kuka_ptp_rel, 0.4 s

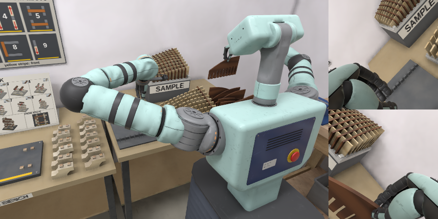R joints 88 74 -55 79 105 -86 48, 631 -348 286, 4 0 -100, 100 5 4, 2, tips 12 32 105, 18 46 106, 4 47 106. L joints 97 90 -74 131 98 -84 93, 461 241 221, 1 0 -100, -100 0 -1, 12, tips 13 -27 105, 18 -51 105, 3 -52 105. Torso joints 231. Base. Camera -317 493 658, 77 -36 -52, -40 -91 4

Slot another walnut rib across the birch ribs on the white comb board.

R: PTP_REL {A1 0.53, A2 -0.33, A3 1.31, A4 1.40, A5 3.19, A6 -0.90, A7 -3.64}
R: GRIP(0.5)
R: SET_thumb({thumb_x 1.2, thumb_y 0.5, thumb_z 0.3})
R: SET_middle({middle_x 0.0, middle_y -0.5, middle_z 1.0})
L: GRIP(12.1)
